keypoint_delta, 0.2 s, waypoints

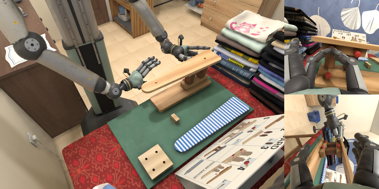R 23 608 661, 82 5 57, 4 -100 3, 119, tips 0 -69 145, 23 67 147, 0 67 147, -23 67 147. L 241 581 720, 56 -25 -79, -83 -7 -56, 0, tips 0 6 145, 23 -88 140, 0 -6 146, -23 -88 140. Camera 730, -5 76 64, 100 6 0

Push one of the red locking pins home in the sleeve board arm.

R500499500499507498502498500t500500499i500500500m500500500r500500500 L499498501502504500502504500t500487493i500505502m500518491r500504501
